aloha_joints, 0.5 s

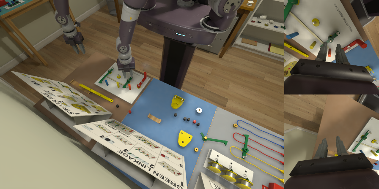R joints 46 67 -15 106 0 22 -78, 358 -496 140, 0 1 -100, -52 85 1, 30. L joints -51 61 15 84 0 19 89, 333 -144 85, 1 0 -100, -62 79 -1, 30. Torso joints 847. Base. Camera 742 232 727, -44 -30 -85, -53 85 -3
[-0.884, 1.065, 0.258, 1.472, -0.007, 0.337, 1.553, 0.32, 0.800, 1.168, -0.263, 1.852, 0.008, 0.388, -1.354, 0.32, 0.847, 0.000, 0.000, 0.000]

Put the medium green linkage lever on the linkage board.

[-0.762, 0.864, 0.310, 1.674, -0.006, 0.293, 1.660, 0.32, 0.800, 1.168, -0.263, 1.852, 0.008, 0.388, -1.354, 0.32, 0.847, 0.000, 0.000, 0.000]
